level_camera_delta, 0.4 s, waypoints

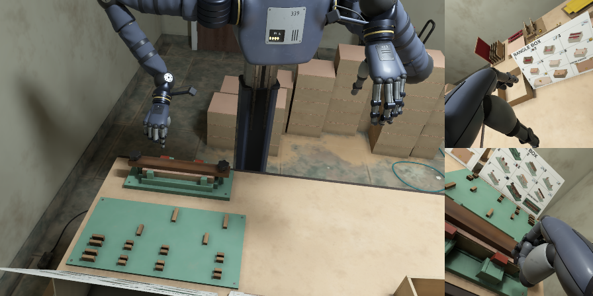R -177 787 935, -1 96 -28, -13 -28 -95, 0, tips 22 44 80, 17 47 124, 6 44 74, -10 40 66, -22 38 60. L 338 441 683, 0 100 0, -14 0 99, 96, tips 15 12 123, 21 -106 124, 4 -106 125, -13 -107 122, -28 -104 102. Base. Camera 902, 2 65 76, 100 -3 0

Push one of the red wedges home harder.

R505529497500500500500t500500500i500501501m500500500r500500500l500500500 L500498500500500500500 B500500500
